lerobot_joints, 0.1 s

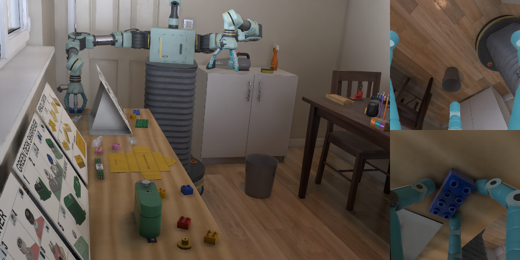R joints 85 70 -105 85 -114 83 -20, 459 -507 16, 0 1 -100, -98 -20 0, 57, tips 0 -38 146, 31 18 147, -31 18 146. L joints 112 42 -94 86 -120 128 -91, 527 269 305, 0 0 -100, 0 -100 0, 142, tips 0 82 147, 71 -41 147, -71 -41 147. Torso joints 258. Base. Camera 2658 -70 598, -95 9 -29, 7 99 7
{"right_j1.pos": 85.2, "right_j2.pos": 69.5, "right_j3.pos": -104.8, "right_j4.pos": 84.8, "right_j5.pos": -113.7, "right_j6.pos": 83.2, "right_j7.pos": -20.2, "right_grip.pos": 40, "right_thumb_x.pos": 0.0, "right_thumb_y.pos": -37.6, "right_thumb_z.pos": 146.3, "right_index_x.pos": 30.6, "right_index_y.pos": 18.1, "right_index_z.pos": 146.9, "right_middle_x.pos": -30.9, "right_middle_y.pos": 17.8, "right_middle_z.pos": 146.2, "left_j1.pos": 112.4, "left_j2.pos": 42.1, "left_j3.pos": -93.9, "left_j4.pos": 85.6, "left_j5.pos": -120.0, "left_j6.pos": 128.0, "left_j7.pos": -91.1, "left_grip.pos": 100, "left_thumb_x.pos": 0.0, "left_thumb_y.pos": 82.0, "left_thumb_z.pos": 146.6, "left_index_x.pos": 71.1, "left_index_y.pos": -41.1, "left_index_z.pos": 146.5, "left_middle_x.pos": -71.1, "left_middle_y.pos": -41.1, "left_middle_z.pos": 146.5, "t1.pos": 257.5, "forward.pos": 0.0, "left.pos": 0.0, "turn_left.pos": 0.0}

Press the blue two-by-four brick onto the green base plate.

{"right_j1.pos": 85.2, "right_j2.pos": 69.5, "right_j3.pos": -104.8, "right_j4.pos": 84.8, "right_j5.pos": -113.7, "right_j6.pos": 83.2, "right_j7.pos": -20.2, "right_grip.pos": 30, "right_thumb_x.pos": 0.0, "right_thumb_y.pos": -28.6, "right_thumb_z.pos": 147.3, "right_index_x.pos": 24.6, "right_index_y.pos": 14.1, "right_index_z.pos": 146.9, "right_middle_x.pos": -25.9, "right_middle_y.pos": 14.8, "right_middle_z.pos": 147.2, "left_j1.pos": 112.4, "left_j2.pos": 42.1, "left_j3.pos": -93.9, "left_j4.pos": 85.6, "left_j5.pos": -120.0, "left_j6.pos": 128.0, "left_j7.pos": -91.1, "left_grip.pos": 100, "left_thumb_x.pos": 0.0, "left_thumb_y.pos": 82.0, "left_thumb_z.pos": 146.6, "left_index_x.pos": 71.1, "left_index_y.pos": -41.1, "left_index_z.pos": 146.5, "left_middle_x.pos": -71.1, "left_middle_y.pos": -41.1, "left_middle_z.pos": 146.5, "t1.pos": 257.5, "forward.pos": 0.0, "left.pos": -0.2, "turn_left.pos": 0.0}
